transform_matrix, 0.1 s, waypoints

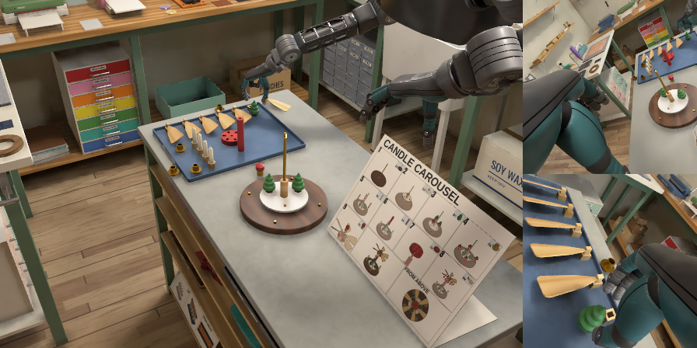R 242 -546 75, 3 -3 -100, 71 -70 4, 44, tips 15 17 124, 24 76 125, 6 76 125, -10 40 66. L 400 343 460, 7 -16 -98, -40 90 -18, 96, tips 15 12 123, 21 -106 124, 4 -106 125, -13 -107 122. Base. Camera 1013 968 956, -38 -72 -58, -88 47 -1
right matrix: 0.702 0.711 0.027 0.242 0.712 -0.702 -0.030 -0.546 -0.003 0.040 -0.999 0.075; gripper: 0.044; thumb: 0.015 0.017 0.124; index: 0.024 0.076 0.125; middle: 0.006 0.076 0.125; ring: -0.010 0.040 0.066
left matrix: -0.915 -0.398 0.073 0.400 -0.404 0.901 -0.160 0.343 -0.002 -0.176 -0.984 0.460; gripper: 0.096; thumb: 0.015 0.012 0.123; index: 0.021 -0.106 0.124; middle: 0.004 -0.106 0.125; ring: -0.013 -0.107 0.122
base: 0.000 0.000 0.000

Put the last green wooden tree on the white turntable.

right matrix: 0.702 0.711 0.027 0.243 0.712 -0.702 -0.029 -0.547 -0.002 0.040 -0.999 0.048; gripper: 0.045; thumb: 0.015 0.016 0.124; ring: -0.010 0.040 0.065
left matrix: -0.915 -0.398 0.074 0.400 -0.404 0.901 -0.160 0.344 -0.003 -0.176 -0.984 0.461
base: -0.001 0.000 0.000
